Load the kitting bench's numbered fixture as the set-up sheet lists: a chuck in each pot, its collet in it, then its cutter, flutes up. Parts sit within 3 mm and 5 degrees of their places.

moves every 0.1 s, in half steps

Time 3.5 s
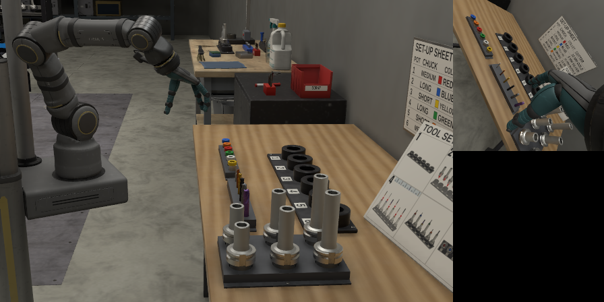C518 R479582585500600500588500547081t513490603i518589604m503590605e385545599

R503500501
R503494501
R503480501e500482500
R501462502e500464500
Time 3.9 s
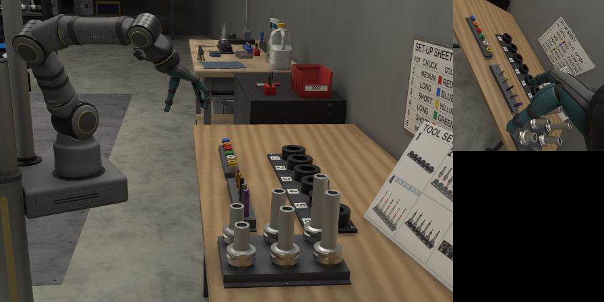C518 R479579585500600500588500547081t513490603i518589604m503590605e386544599

R501450502e500452500
R502446499e501452502
R502450499e503454501
R503464501e499456498
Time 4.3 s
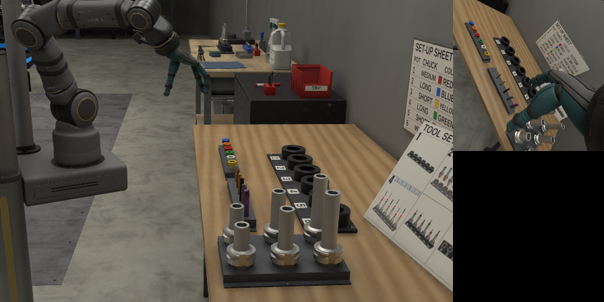C518 R479569585500600500588500547081t513490603i518589604m503590605e386535599

Re497472499
hold
hold
hold
hold
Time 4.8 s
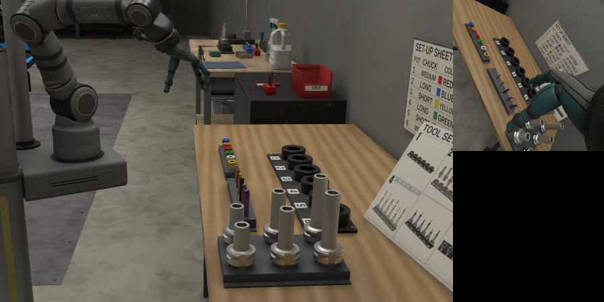C518 R479568585500600500588500547081t513490603i518589604m503590605e385531599

B501500499
B506500490
B514499475
B523499459
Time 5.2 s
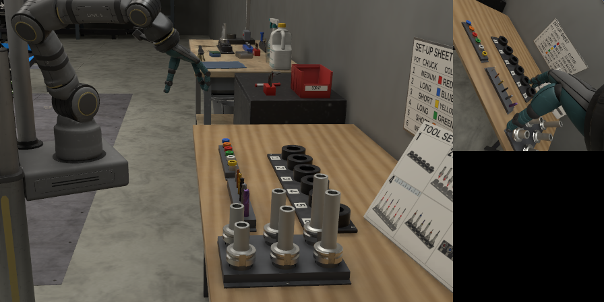C518 R480568583500600500590500544081t513490603i518589604m503590605e387531600

B531498446
B536497437
B539497432
B539497431
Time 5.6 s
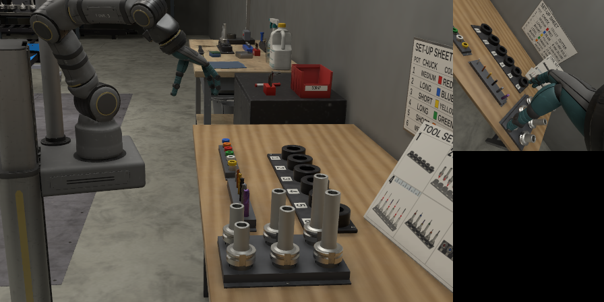C518 R486568572500600500596500527081t513490603i518589604m503590605e397531605

B537497435
B532497444
B525498457
B516499472
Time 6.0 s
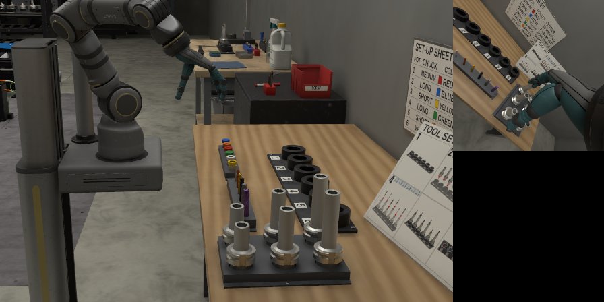C518 R489568561500600500599500510081t513490603i518589604m503590605e407531609

B507500487
hold
hold
hold
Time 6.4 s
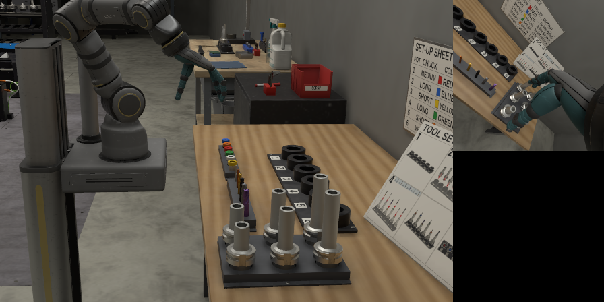C518 R489568560500600500600500508081t513490603i518589604m503590605e408531609

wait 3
Ri501500500m501500500
Ri502500500
Rm502500500
hold
hold
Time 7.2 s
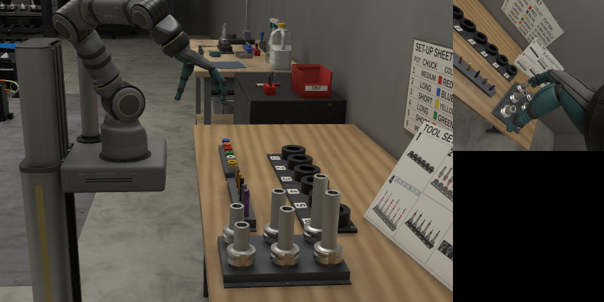C518 R489568560500600500600500508081t513490603i520589604m505590605e408531609

hold
hold
R516500497500514500500t500502501i500495501m500497500
R529502496497526499500t500508501i500492501m500492500
R540504496497536499500t500510501m500490500
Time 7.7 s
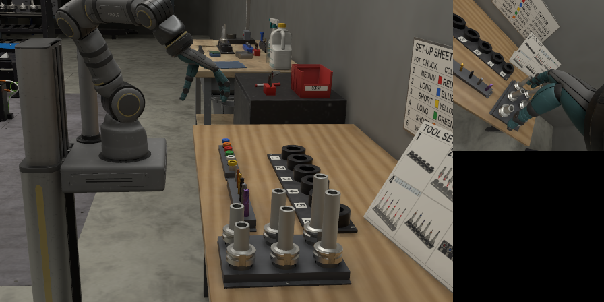C518 R491568559500600500600500500081t513492604i520584605m505586605e410530611

R543504495497538497500t500504501i500495500m500495500
R544506492498540494500t500502500m500496500
R544508490497540493500t500501500
R544510490497540493500
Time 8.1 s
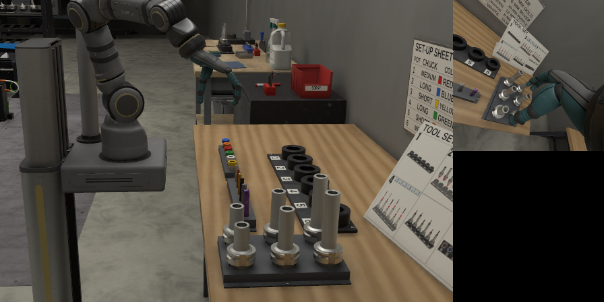C518 R500570558503600497596496471068t513498605i520579605m505579605e415526617

R543514488498538490500t500501499
R542516486497538488500t500502500i500498500m500498500
R541518485496538486500t500509501i500494501m500495500
R541520485496538484500t500501500i501500500m500501500
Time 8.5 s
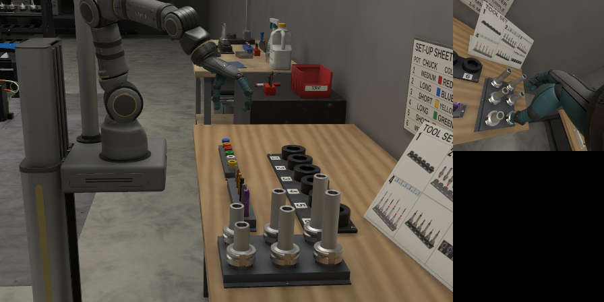C518 R508573555510599494584488448060t513503605i520575606m505576605e422524622

R540524483497536482500i500502500m500502500
R540528481498534479500
R539530479497532477500
R537534480496532476500
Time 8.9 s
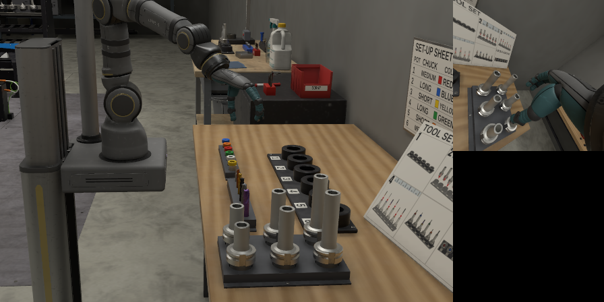C518 R516578551522597489568477431065t513500605i520578606m505579605e429523625

R536538478497530473500
R534542477498528470500
R531546476500526470500
R526550478501524467500
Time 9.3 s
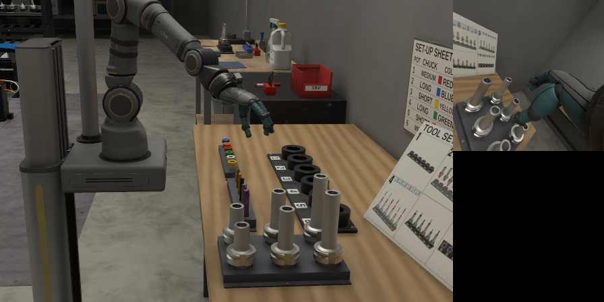C518 R522586547537591483548466420066t513500605i520578606m505579605e438523626

R521554478505522465500
R515558478506518463500
R513562479508514464500e552516474
R509562485510512463500
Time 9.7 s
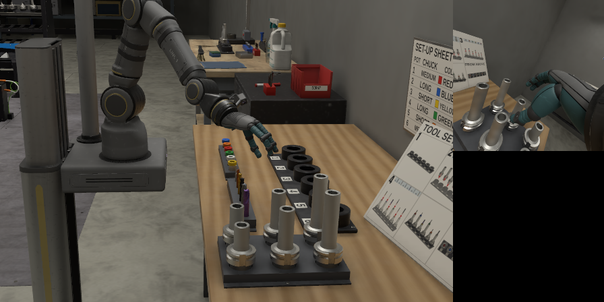C518 R526597543556581482530460413066t513500605i520578606m505579605e449525623

R503560488512510462500
R499558492514506461500
R498556494515504463500
R496552495517502462500
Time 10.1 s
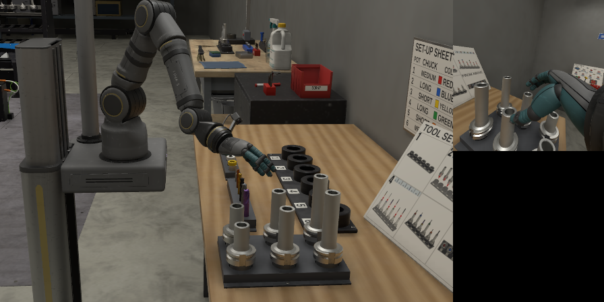C518 R526608541573566486516463409066t513500605i520578606m505579605e458529617

R493548499517502464500
R491542499517502464500
R489538500517500464500
R489534500517500462500
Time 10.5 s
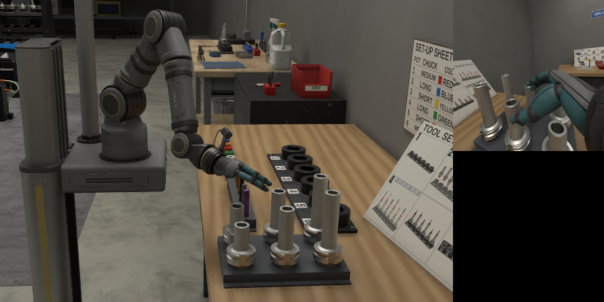C518 R525615542587548492508471405066t513500605i520578606m505579605e465536609

R487530501517500462500
R487526501515500463500
R487520499515498463500
R487516499515498463500
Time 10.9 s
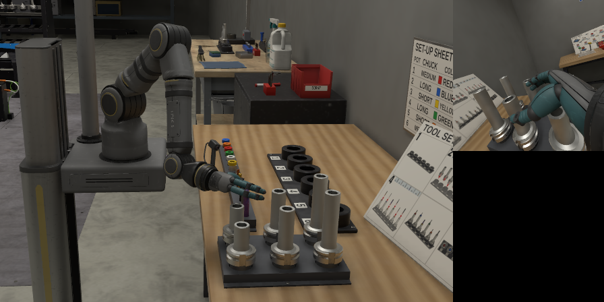C518 R523619542597526497502480402066t513500605i520578606m505579605e469543601

R487512499512500462500
R486510497510500463500
R486506497508500464500
R490502498507500475500
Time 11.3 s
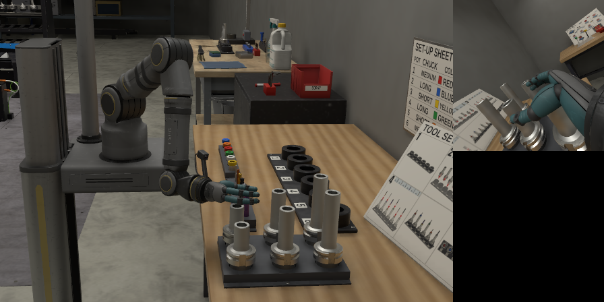C518 R520620541600502498498487401066t513500605i520578606m505579605e470550594

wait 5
R502500499
hold
hold
R503500501
hold
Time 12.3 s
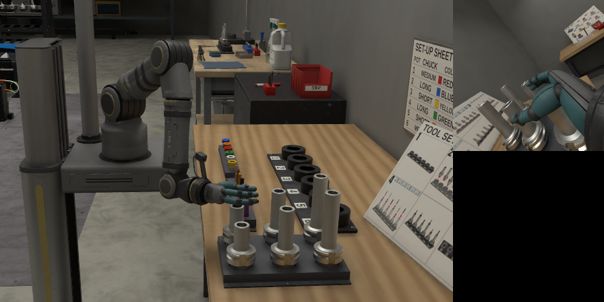C518 R520620541600500498498488401066t513500605i520578606m505579605e470552592

hold
R500512500
R500528500
R499544498
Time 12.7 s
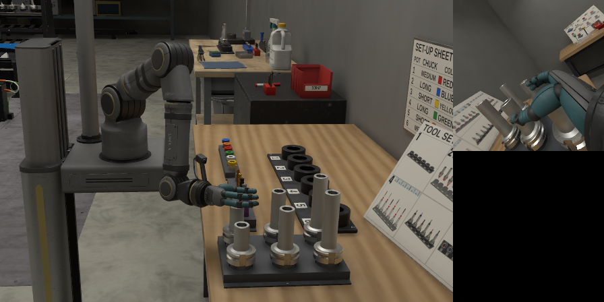C518 R520622541600500498498488401066t513500605i520578606m505579605e471554591

R500550500
R502548499
R506540499
R513526499
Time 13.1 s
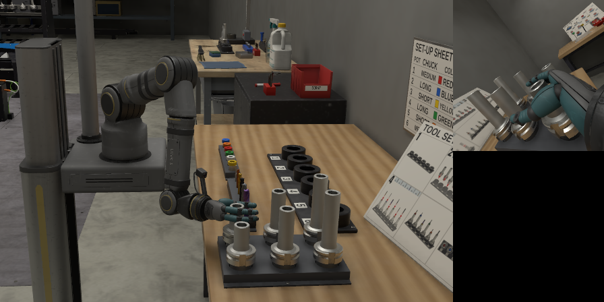C518 R520631541600500498498488401066t513500605i520578606m505579605e474562588

R518512501
R513504501
hold
hold
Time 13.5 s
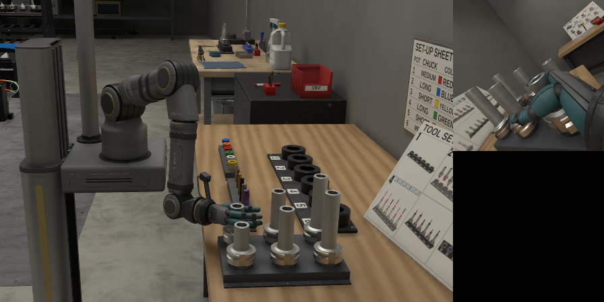C518 R522633541600500498498488401066t513500605i520578606m505579605e474564588

R503500501t501506500i498495500m498493500
Rt503519500i498483500m498486500
Rt502523501m497491503
Rt503530496i500488499m500483496
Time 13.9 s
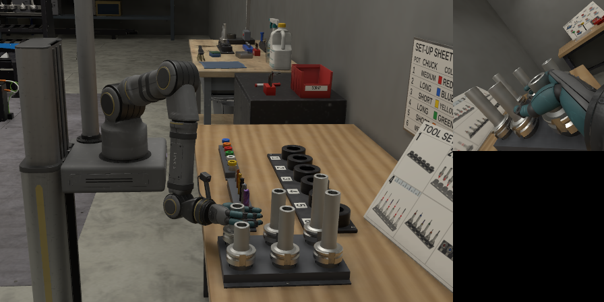C518 R522633541600500498498488401039t515515605i518565606m503568606e474563588

Rt504533489i500489498m501483495
Rt505532484i500490498m501483494
Rt505528480m500485492
Rt504523480i499499500m500485491
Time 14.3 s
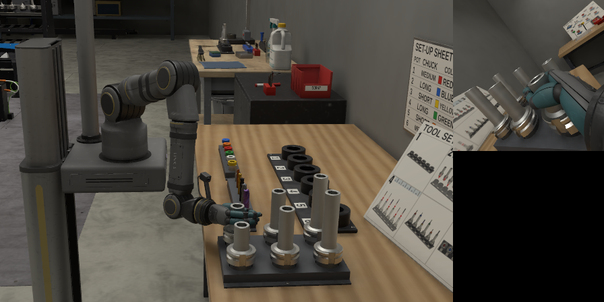C518 R523633541600500498498488401000t520554590i518557604m504545598e474563588

Rt504518482i499504502m500486490
Rt503516482i499506502m501488489
Rt502515483i499506501m500489488
Ri500502500m500490488
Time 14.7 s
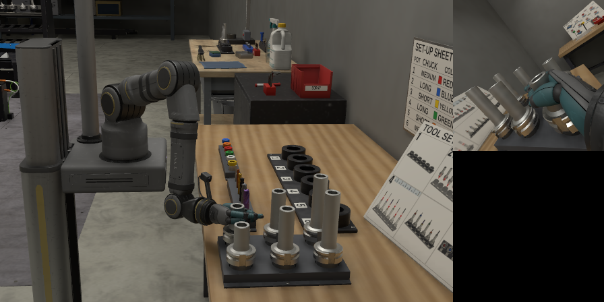C518 R523633541600500498498488401000t521560585i517566606m504530584e475564588

Ri501497499m501492487
Rt502513485m501493487
Rm501494486
Rm500497490
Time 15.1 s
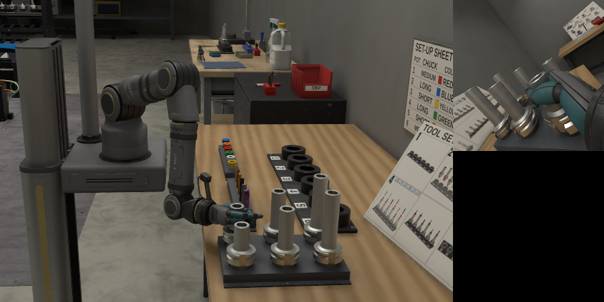C518 R523633541600500498498487401000t521561583i518565606m505525572e475564588

Rm499496488
R501498502i500497499m498497487
Rm498497487
Rm499498487
R501496502i501498500m500498488
